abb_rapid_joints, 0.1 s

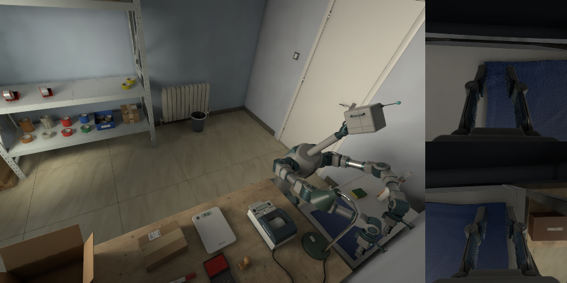R joints 133 10 -100 45 -78 85 -157, 762 -97 859, 25 6 -97, 19 -98 -1, 28. L joints 143 25 -111 71 -75 82 -126, 705 178 858, 25 6 -97, 20 -98 0, 28. Torso joints 83. Base. Camera 936 -1110 1941, -73 27 -63, 27 96 9
T_ROB_R: MoveAbsJ [133.0,10.1,-99.7,44.8,-77.7,84.8,-156.7], vmax, fine, tool0;
T_ROB_R: g_MoveTo 27.6;
T_ROB_L: MoveAbsJ [142.7,25.5,-111.2,71.5,-75.3,82.4,-126.2], vmax, fine, tool0;
T_ROB_L: g_MoveTo 27.8;
Set_torso [83.5];
Set_base [0.0,0.0,0.0];

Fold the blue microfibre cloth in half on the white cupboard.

T_ROB_R: MoveAbsJ [130.8,9.9,-100.1,44.6,-78.6,82.7,-157.2], vmax, fine, tool0;
T_ROB_L: MoveAbsJ [140.7,25.9,-111.8,72.4,-76.8,80.3,-125.4], vmax, fine, tool0;
Set_base [-0.2,-0.1,0.0];
